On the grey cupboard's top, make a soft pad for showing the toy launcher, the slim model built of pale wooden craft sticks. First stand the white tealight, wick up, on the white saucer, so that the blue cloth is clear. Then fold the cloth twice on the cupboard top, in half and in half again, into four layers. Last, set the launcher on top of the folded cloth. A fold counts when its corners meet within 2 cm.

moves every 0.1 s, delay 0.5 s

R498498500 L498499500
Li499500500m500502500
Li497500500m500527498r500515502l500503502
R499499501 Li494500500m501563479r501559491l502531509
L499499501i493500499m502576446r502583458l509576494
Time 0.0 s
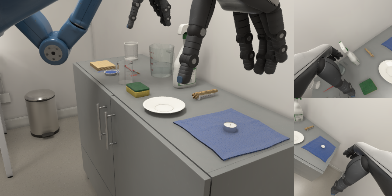C522 R530537372500600500588500547136t521485675i530648677m506649678r482650673l460647646e422516295 L498536526499600500411499453136t521515675i530352677m506351678r482350673l460353646e403560530

Lm503552440r503568425l510585454
Lm502520459r502529437l506551436
Lm501504485l501513453
Lm500501491r501500492l500498483
Lr501500497l501500495
Ri499500500m500497500 Lr500500498l501500497
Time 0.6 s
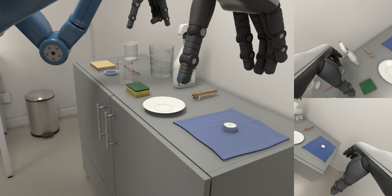C522 R530537373500600500588500547136t521485675i530648677m506649678r482650673l460647646e422516295 L498536526499600500412499453100t521516675i522356678m508434626r484439627l468433636e403560530

Ri497500500m500473498r500485502l500497502 Ll501500497
Ri494500500m501438479r501441491l502469509
Ri493500499m502425446r502417458l509424494 Ll500499498
Rm503447440r503432425l510415454
Rm502479459r502471436l506449436
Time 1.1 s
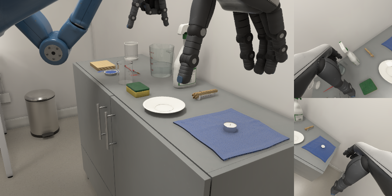C522 R530537373500600500588500547136t521485675i530648677m506649678r482650673l460647646e422516295 L498536526499600500411499454097t521516675i522357678m509438606r486443595l470446588e403560530

Rm501496485r501495468l501487453
Rm500499492r501500493l500502483
Ri500501500m500500494r501501498l501502492 Li500499500
R500501505t500503501i500498500r500501498 L493502501500502500500t500497501i500502500e495502508
R504505513500501500500t500507501i500494500 L486507501500506499500t500493501i500506500e485505521
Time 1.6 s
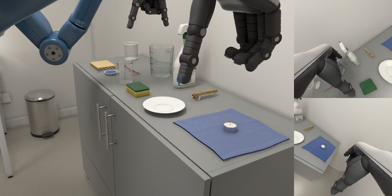C522 R530537373500600500588500547097t521484675i522643678m509562615r485556603l470553606e422516295 L498536526499600500411499454097t521516675i522357678m509438606r486443594l469445585e403560530

R509511525t500510501i500492500 L475514503500511499500t500490501i500509500e471508536
R513516535500502500500t500510501i500491500 L467520505500515500500t500490501i500509500e459509548
R516519540500503499500t500510500i500491500 L462523506499517500500t499490500i499509500e451506555
R517520543500503499500t500510500i500490500 L461524504498518500500t500490500i500510500e447502557
R515519541500502498500t500511500i500490500 L466520503498515500500t500489500i500510500e455499545
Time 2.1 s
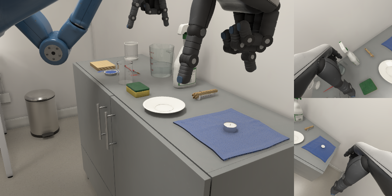C522 R530538374500600500588500547095t522486676i522641678m509562606r486557594l470556585e424515295 L497536526499600500411499455094t522514676i522359678m509438606r486443594l469445585e401561533

R514517536501502498500t500510500i500489500e535479508 L476514502498510500500t500490500i500510500e469500525
R512515532501502498500t500511500i500489500e534475508 L484508501498507500500t500489500i500510500
R511513526502502498500t500510500i500490500e530475508 L491504500t500490500i500511500
R509510521501502498500t500510500i500490500e521495510 Lt500490500i500511500
R507509519502502499500t499510500i499495500e512528517 L498500501t500490500i500505500
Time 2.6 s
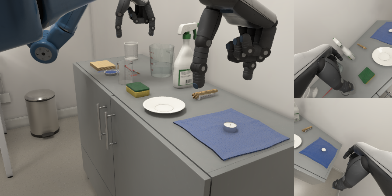C522 R538547391498600499590502543069t522503677i522625678m509562606r486557594l470556585e442503296 L481547528500600502402501480069t521496677i521375678m509438606r486443594l469445585e378563559

R506509521t500499500e507547522 Lt500490500i500505500
R507511523501501499500t501510499i501487498m500500497r500500498l500500498e508550526 Lt500500499i500504500m500500499l501500499
R510514528500502499500t500501500i500498500m500500499r500500501l500499500e514548533 Lt501490498i501517497m500500497r500499497l501499497
R512516534500502499500t500504500m500500501r500500501e518545538 Lt500499500i500502500m501500500r500499500l501500500
R515519540500502499500l501500501 Lt500497500i500501500m500500501r500500501
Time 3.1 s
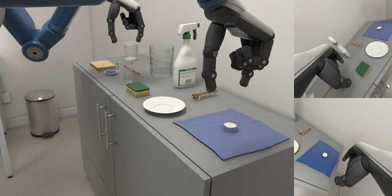C522 R544554405499600499592501540044t522520677i522609678m509562606r486557594l470556585e455498300 L476550528501600500401501488044t521480677i522392678m509438606r486443594l469445585e372564561

R516521542500502499500m500500501 Lt499501501i499493501
R515526539500503499500t500501500
R513532534
R509538525
R505541517
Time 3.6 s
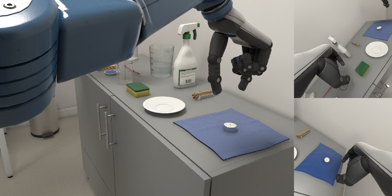C522 R551562420499600500593501537037t522526677i522606678m509562606r486557594l470555585e462520317 L476550528501600500401501488032t522472676i522399678m509438605r486443593l470445584e372564561

R502535509
R501525505
R501512502
R499504501 L498499501
hold
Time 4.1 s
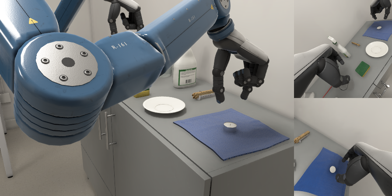C522 R558577435499600499594501535036t522526677i521606678m509562606r486557594l470555585e467535334 L476550528500600500401500488033t521471677i522396678m509438605r486443594l470445585e372564561

hold
hold
hold
hold
R498498500 L498498501
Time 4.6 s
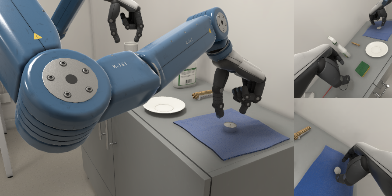C522 R558586438500600500594500535036t522526677i521606678m509562606r486557594l470555585e465538336 L476550528501600500401501488033t521471677i522396678m509438605r486443594l470445585e372564561

hold
hold
R499498500 L498499500
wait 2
R496507498
R495515496
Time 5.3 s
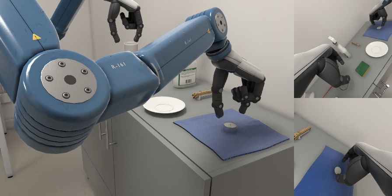C522 R558586437500600500594500535036t522526677i521606678m509562606r486557594l470555585e465538335 L476550528501600500401501488033t521471677i522396678m509438605r486443594l470445585e372564562

R495521495
R497518497
R498511500
R498504501
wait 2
R499499500
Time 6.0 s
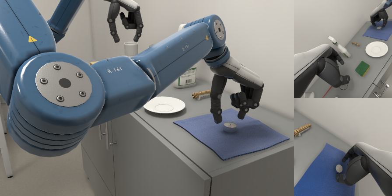C522 R557592436500600500594500535036t522526677i521606678m509562606r486557594l470555585e462540335 L476550528501600500401501488033t521471677i522396678m509438605r486443594l470445585e372564562

R499501500
R499504500
R499505500
R499505500
R499504500
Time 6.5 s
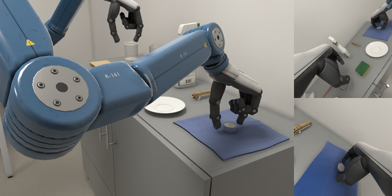C522 R557595436500600500594500535036t522526677i521606678m509562606r486557594l470555585e462540335 L476550528501600500401501488033t521471677i522396678m509438605r486443594l470445585e372564562

R498504500
R498505500
R499498500
hold
hold
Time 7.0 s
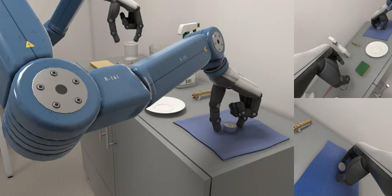C522 R557598436500600500594500535036t522526677i521606678m509562606r486557594l470555585e461541335 L476550528501600500401501488033t521471677i522396678m509438605r486443594l470445585e372564562

hold
hold
hold
R498498501500501500500t500502500i500499500
Rt500505500i500495500
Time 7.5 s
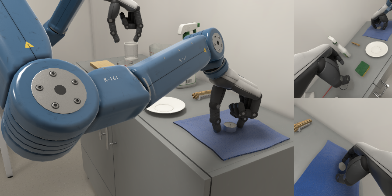C522 R557598436500600500594500535036t522526677i521606678m509562606r486557594l470555585e461542335 L476550528501600500401500488033t521471677i522396678m509438605r486443594l470445585e372564562

Rt500508500i500492500
R499498500t500510500i500489500
Rt500511500i500489500
Rt499511500i500488500
Rt500507500i500497500
Rt500505498i500492498m500500499r500500499l500500499
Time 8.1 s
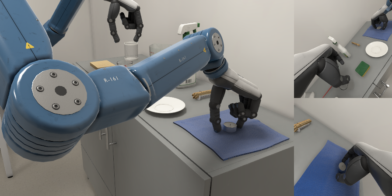C522 R557598436500600500594500534030t522531677i522602678m509562606r486557594l470555585e461542335 L476550528501600500401501488033t521471677i522396678m509438605r486443594l470445585e372564562

Rt501510497i502486497m500500496r500500496l500500497
Rt501513497i502483496m500499495l501500496
Rm500500495r500500496l501501496
Rm500500495r500500496l501501496
Rm500500496r500500496l501501496
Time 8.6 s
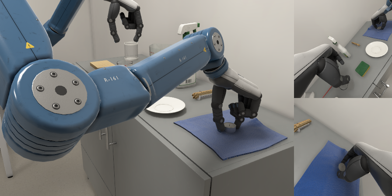C522 R557597436500600500594500534017t521540677i521594679m509562606r486557594l470555585e461542335 L476550528501600500401501488033t521471677i522396678m509438605r486443594l470445585e372564562

R498493500m500500496r500501496l500501497
R498485500m500500496r500501496l500501497
R497473502m500500496r500501496l500501497
R494464505500499500500m500500496r500501496l500501497
R485465514500498500500m500501496l500501497
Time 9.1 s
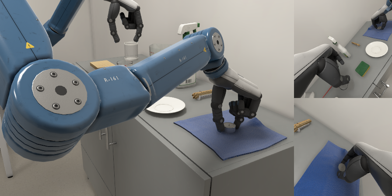C522 R557597436500600500594500534017t521539677i521592679m509562598r486557587l470557578e461542335 L476550528501600500401501488033t521471677i522396678m509438605r486443594l470445585e372564562

R472478525500497500500r499502498l500501498
R461492534500496501500m500502498
R457497537500495501500
R457498536499495501500r500502499
R457498536499495501500
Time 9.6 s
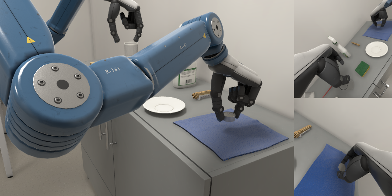C522 R555585438501600500594499535017t521539677i521592679m509562591r486558581l469559573e463539334 L476550528501600500401500488033t521471677i522396678m509438605r486443594l470445585e372564562

R457498536500495501500
R458498536500495500500
R458498536500495500500
R458498536500495501500e501514525
R461503533500495501500
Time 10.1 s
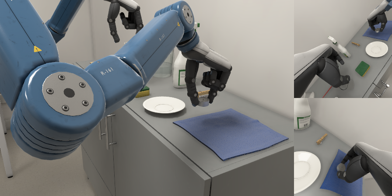C522 R535583455500600500591500542018t521539677i521592679m509564589r486561580l469559572e462545341 L476550528500600500401500488033t521471677i522396678m509438605r486443594l470445585e372564562

R468512526500496501500
R478519517
R489520508500499501500
R497515501
hold
